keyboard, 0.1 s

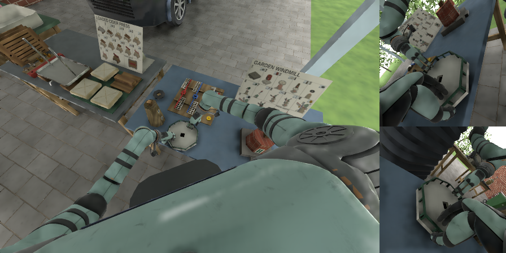R 37 683 362, 0 100 0, -82 0 -57, 23, tips 12 22 105, 18 57 105, 3 59 105. L -107 683 262, 0 100 0, -82 0 -57, 25, tips 13 -20 104, 18 -58 105, 4 -58 105. Base. Head -20 60. Camera 732, 1 88 47, 100 -1 0

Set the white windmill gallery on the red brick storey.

R> x8 thumb 0 1 0 index 0 -2 0 middle 0 -2 0 L> x7 index 0 2 0 middle 0 2 0
